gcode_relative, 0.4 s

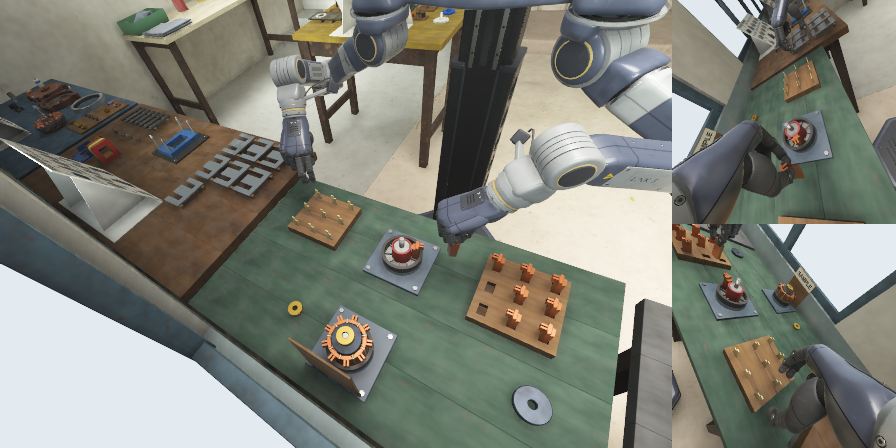R 345 -296 928, 0 0 -100, 87 50 0, 52, tips 15 14 124, 24 81 126, 6 80 125, -10 40 66, -21 39 59. L 402 102 928, 3 1 -100, -35 94 0, 0, tips 15 -35 124, 16 -55 125, 6 -45 63, -10 -43 56, -22 -42 51. Base. Camera 780 165 1441, -46 -45 -77, -53 83 -17

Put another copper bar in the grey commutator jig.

T1 G91 G1 X0.0 Y0.0 Z0.0 A0.0 B0.0 C0.0 S51.6
T2 G91 G1 X-5.1 Y-24.4 Z0.4 A0.2 B-0.2 C-15.2 S0.0
